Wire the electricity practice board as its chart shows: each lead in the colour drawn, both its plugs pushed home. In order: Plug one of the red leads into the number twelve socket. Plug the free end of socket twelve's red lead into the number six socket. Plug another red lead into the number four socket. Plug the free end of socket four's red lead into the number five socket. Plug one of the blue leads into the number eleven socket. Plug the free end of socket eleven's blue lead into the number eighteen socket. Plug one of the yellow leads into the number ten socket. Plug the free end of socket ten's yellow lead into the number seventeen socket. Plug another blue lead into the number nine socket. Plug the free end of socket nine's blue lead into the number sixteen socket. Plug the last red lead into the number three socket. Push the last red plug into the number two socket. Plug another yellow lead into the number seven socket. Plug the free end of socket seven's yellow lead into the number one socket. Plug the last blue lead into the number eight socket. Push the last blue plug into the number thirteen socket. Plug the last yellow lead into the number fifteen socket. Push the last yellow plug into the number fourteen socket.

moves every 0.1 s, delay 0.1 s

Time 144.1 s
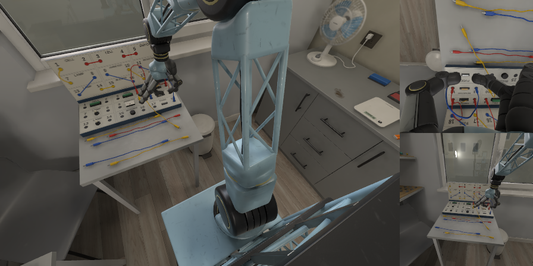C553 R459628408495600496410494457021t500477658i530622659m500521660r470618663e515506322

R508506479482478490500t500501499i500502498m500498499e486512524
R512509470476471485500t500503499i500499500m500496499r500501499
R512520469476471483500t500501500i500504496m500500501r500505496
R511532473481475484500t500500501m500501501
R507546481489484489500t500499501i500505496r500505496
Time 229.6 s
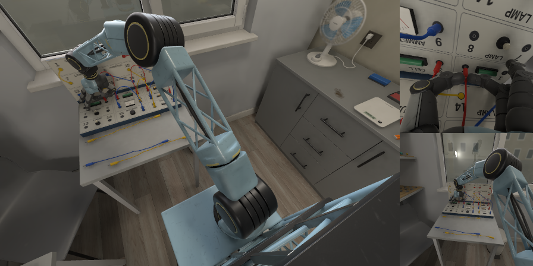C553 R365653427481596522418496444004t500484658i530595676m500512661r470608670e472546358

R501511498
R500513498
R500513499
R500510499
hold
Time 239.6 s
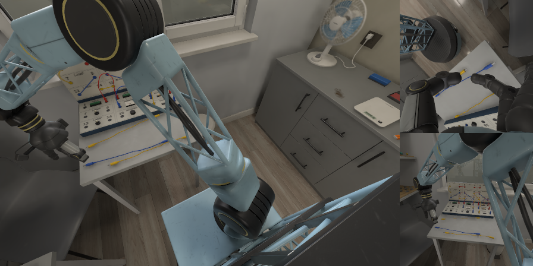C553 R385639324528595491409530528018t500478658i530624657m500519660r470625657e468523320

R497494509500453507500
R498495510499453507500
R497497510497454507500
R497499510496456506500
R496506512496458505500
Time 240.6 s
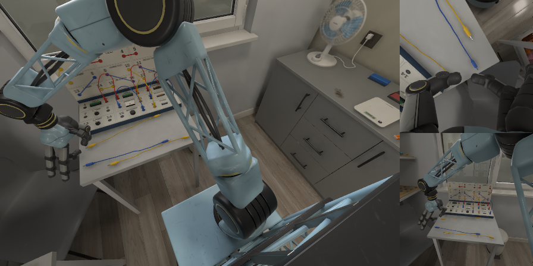C553 R379643338502600505483505402018t500478658i530624657m500519660r470625657e482522335

R491521520494461499500
R488521527495465499500
R485520533496472499500
R486515532497482499500
R490510524499491499500
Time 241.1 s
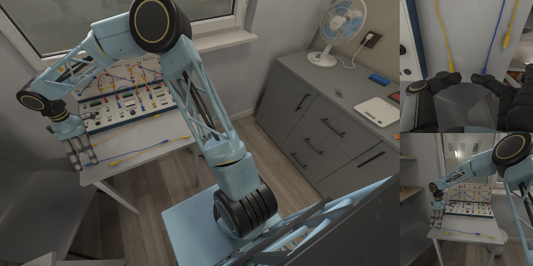C553 R373654350503600495549494413018t500478658i530624657m500519660r470625657e478540356

R495504513500497500500
hold
R500500500501500501500
hold
hold
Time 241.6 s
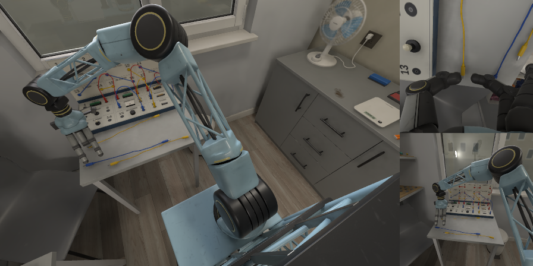C553 R370657357504600494556493418018t500478658i530624657m500519660r470625657e475545360

hold
R500507501
R499515502
R498522502500501500500
R498523500
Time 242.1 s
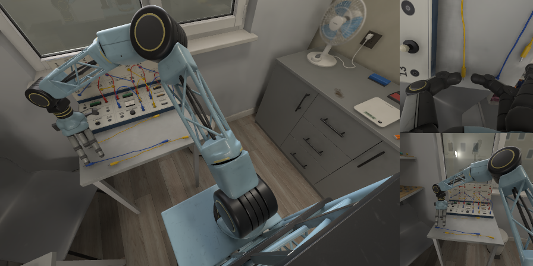C553 R370660358504600495556493417018t500478658i530624657m500519660r470625657e475547360

R499518499
R500511500
R501505500
hold
hold
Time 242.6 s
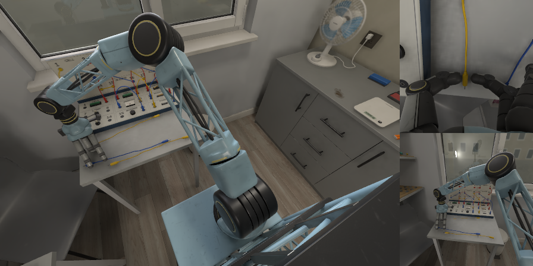C553 R369668358504600494555493417018t500478658i530624657m500519660r470625657e472550362

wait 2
R501500502t500504500m500496500
R502499503t500505500m500495500
Rt500505500m500495500
Rt500504500m500495500
Rt500504500m500495500
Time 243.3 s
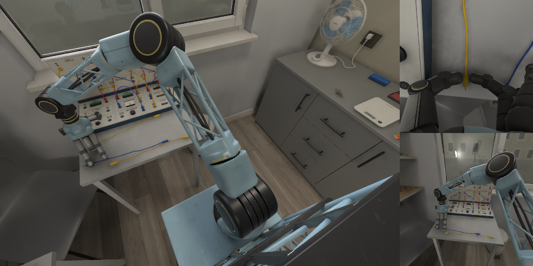C553 R370668358504600495555493417011t500482658i530624657m500515660r470625657e473550362

Rm500495500
Rt500501500m500498500
Rt500501498i500498502m500496497r500498502
R500497499t500502498i500496504m500495497r500495504
R501491497t500503498i500495505m500494497r500495505
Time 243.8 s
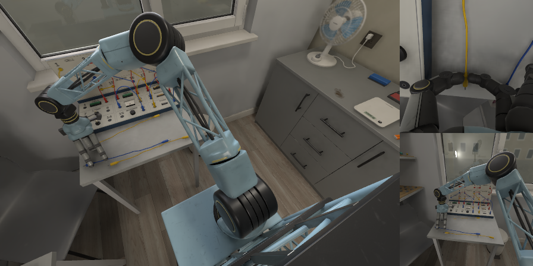C553 R370668358504600495555493417004t500484658i530624657m500511660r470624657e473550362

R501478491500501500500t500504498i500492506r500495504
R501466483500504499500i500493505m500494497r500493505e507483489
R501459470500510499500t500505497i500495504m500493496r500493505
R502459460500516499500i500492505m500492496r500492506
R501460452500523498500t500506497i500492505m500491495r500492505
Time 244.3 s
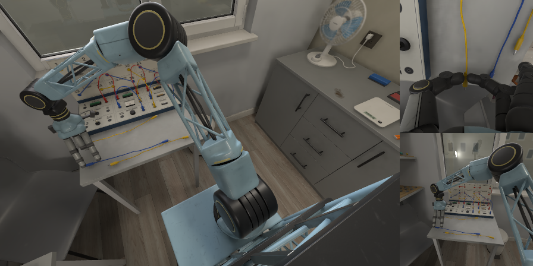C553 R370655351504600494549493413004t500484658i530615664m500511660r470615664e476542357

R500463449500527498500i500493505r500492505
R501465446500529498500t500507496i500492505m500490494r500493504
R503465445499529498500i500492505m500489494r500492505
R504465444499529498500t500508496i500494503m500488493r500492505
R503467446498528497500i500495503r500492504
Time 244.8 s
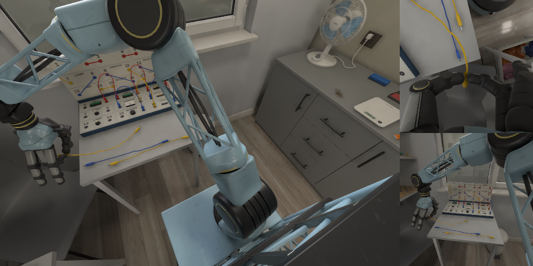C553 R372634323503600493501493400004t500484658i530604672m500511660r470605671e478525336

R502472455498527497500i500495502r500495502
R500480472497526496500
R497496501494523494500i500496501r500498501
R493513529492520492500i500497501r500498501
R491525550490519491500
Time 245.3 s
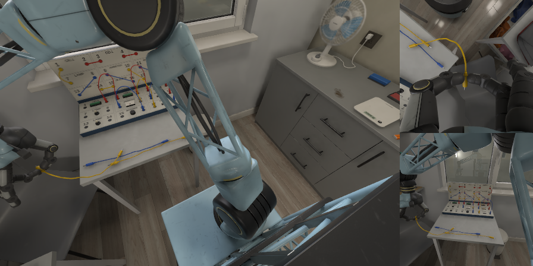C553 R372622305505599487453491412004t500484658i530597675m500511660r470597675e478519324

R491529558489518492500
R492530560489517493500
R491530559489516493500
R491531558488516494500
R491533559488516495500
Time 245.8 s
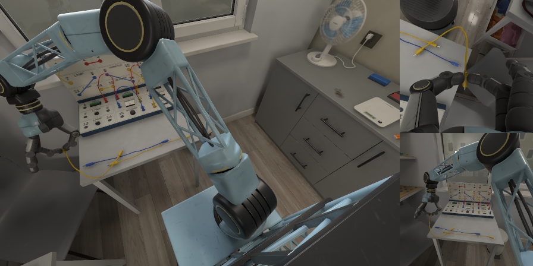C553 R367637333512593465425486435004t500484658i530595676m500511660r470595676e468537344

R492533556488514496500
R492532551488510496500e481548526
R493529541489506497500e479544517
R493526528492503499500
R497519515496501500500
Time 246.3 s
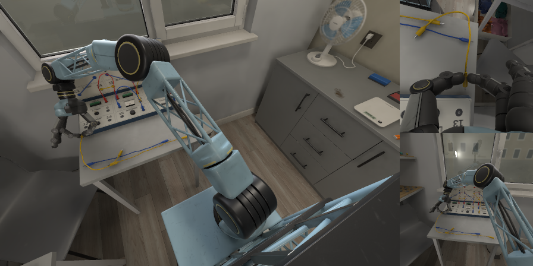C553 R363654361510581443412481457004t500484658i530595676m500511660r470595676e459562361

R499512506
R500505500500500500500
hold
hold
hold
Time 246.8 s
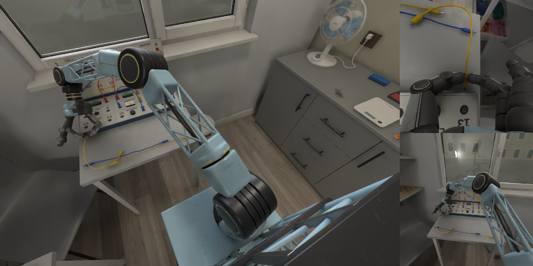C553 R362660365510579439411479459004t500484658i530595676m500511660r470595676e457570364

hold
R499500501
R499500502501501500500
R498497503503501500500
R498492504506501501500
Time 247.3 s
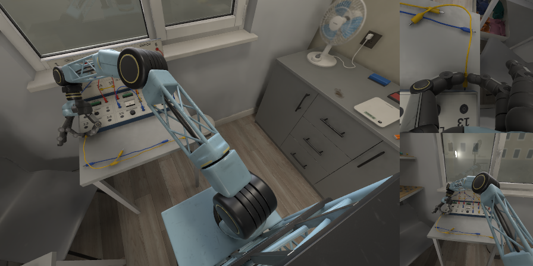C553 R362660366509579440411480460004t500484658i530595676m500511660r470595676e457570364

R497489505513502503500
R497488506521504505500
R497489505527504506500e516448472
R497492506529504507500e515448465
R496494507530503507500e510452458
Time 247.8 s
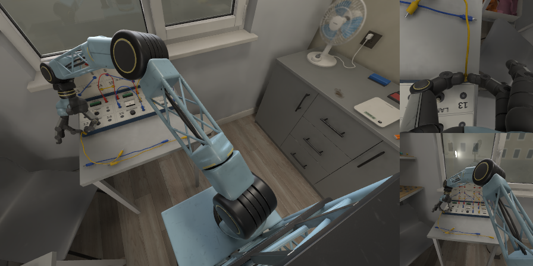C553 R360656369502593464410486459004t500484658i530595676m500511661r470595676e461553356

R496494507531503507500
R496491505524502506500
R497487504515501504500
R496485510508500502500
R492484517
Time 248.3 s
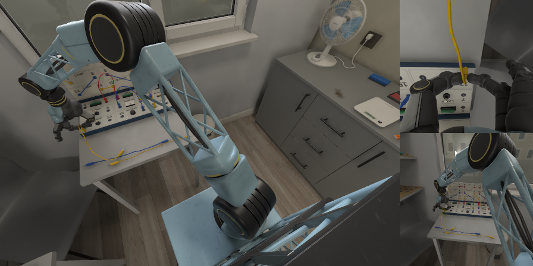C553 R358651373490599508409494460004t500484658i530595676m500511661r470595676e464534336

R487488529
R482494540
R480499543
R482502541
R488505529
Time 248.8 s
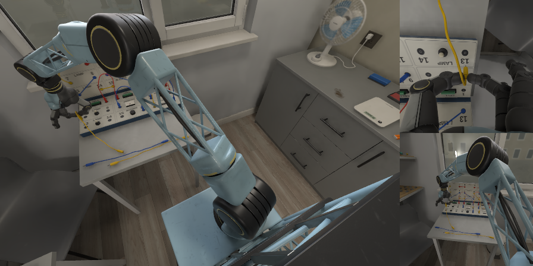C553 R350646389490599510409495459004t500484658i530595676m500511661r470595676e459542342

R494507514
R498504504
hold
hold
hold
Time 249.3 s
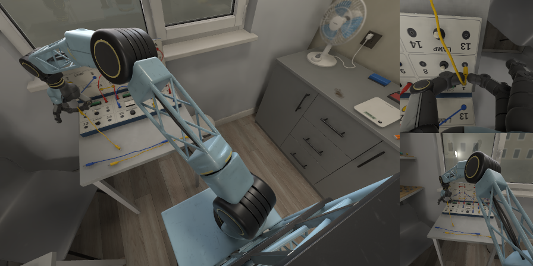C553 R346648398490599510409495459004t500484658i530595676m500511661r470595676e455549346

R500500500
hold
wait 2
R501501500
R501503501500500499500
R500505502500500497500
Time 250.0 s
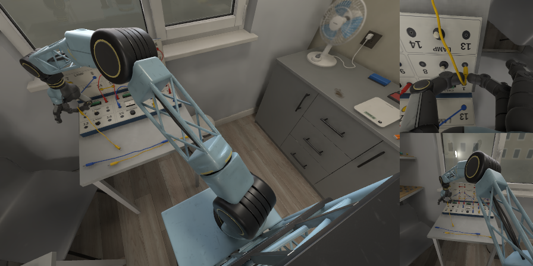C553 R347649398490599510409495459004t500484658i530595676m500511661r470595676e455549346

R500505502
R500503501
R501501501
R500503501
R499504501
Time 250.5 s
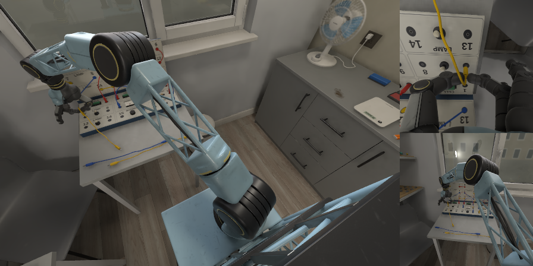C553 R347651398492599510409497459004t500484658i530595676m500511661r470595676e454551346

R500504500
R500504500
R500504500
hold
hold
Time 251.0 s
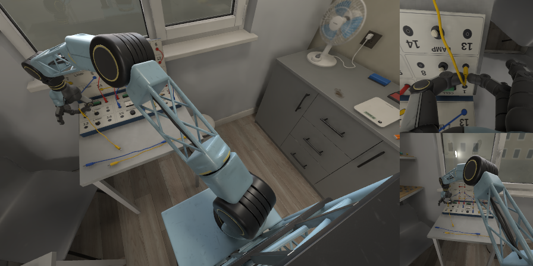C553 R346652399492599510409497459004t500484658i530595676m500511661r470595676e453552346

R500501499
hold
R500501500
hold
hold
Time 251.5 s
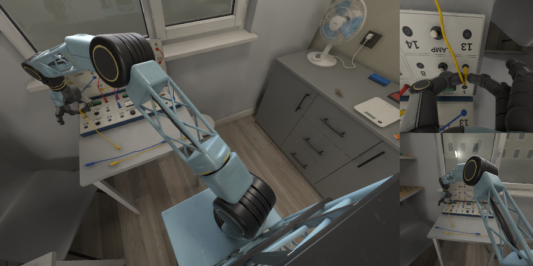C553 R346652398492599511409497459004t500484658i530595676m500511661r470595676e453552346

R500504500t500509494i500501500m500485491
R500506500t500513492m500479487r500501500
R500509500m500478486
R500511500i500499500r500499500
R500513500
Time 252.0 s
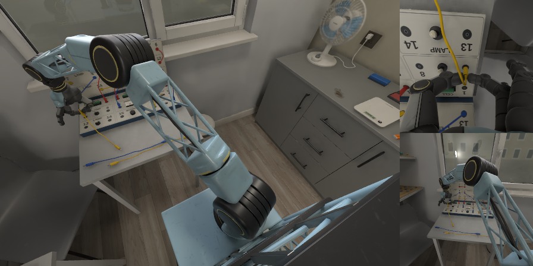C553 R346654399492599511409497459004t500484658i530596676m500512660r470596676e453553347

R500512501
hold
hold
hold
hold
hold
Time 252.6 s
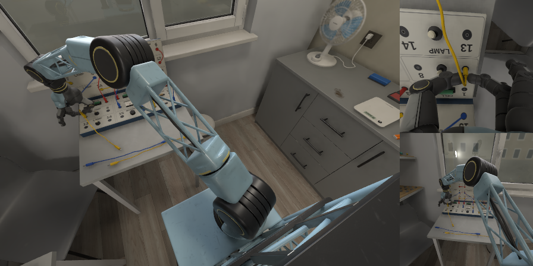C553 R346655399492599511409497459004t500484658i530595676m500511660r470594676e452553347

R500508501t500507496m500488494
R500506501t500500499m500499500
R500503501t500499500m500501500
R501499501
R501490500t500499501m500502501
R502480499t500498500i500502499m500502500r500502499
R508467495499500501500t500495500i500509496m500506500r500509496
